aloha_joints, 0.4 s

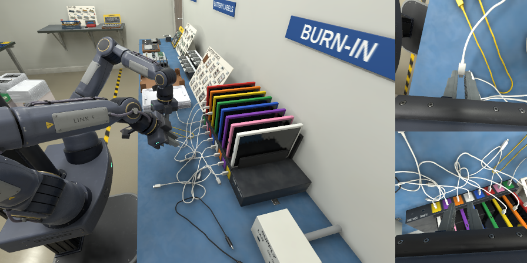R joints 18 9 46 113 -44 37 54, 475 -101 166, 58 21 -79, 0 97 26, 21. L joints 15 39 49 89 -39 84 -28, 450 113 86, -14 -4 -99, 94 30 -15, 12. Torso joints 400. Base. Camera 432 -585 607, 20 74 -64, 97 -24 1
[0.259, 0.676, 0.864, 1.562, -0.678, 1.472, -0.484, 0.11, 0.314, 0.161, 0.795, 1.975, -0.772, 0.646, 0.951, 0.19, 0.400, 0.000, 0.000, 0.000]

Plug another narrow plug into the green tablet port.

[0.261, 0.685, 0.836, 1.462, -0.580, 1.528, -0.380, 0.08, 0.314, 0.161, 0.795, 1.975, -0.772, 0.646, 0.951, 0.19, 0.400, 0.000, 0.000, 0.000]
